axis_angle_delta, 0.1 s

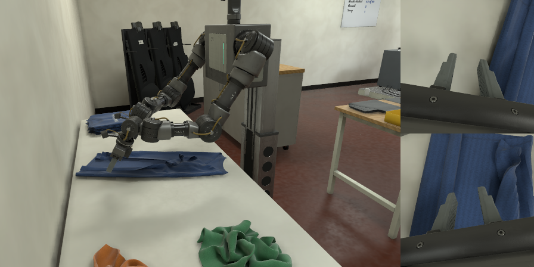R 639 -28 894, 60 -2 -80, -3 -100 0, 34. L 685 163 894, 50 -15 -85, -29 -96 0, 34. Base. Camera 663 1282 1446, -30 -88 -36, -94 33 -2

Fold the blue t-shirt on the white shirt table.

right position: 0.0 0.0 0.0
left position: 0.0 0.0 0.0
base: 0.9 0.0 -1.9
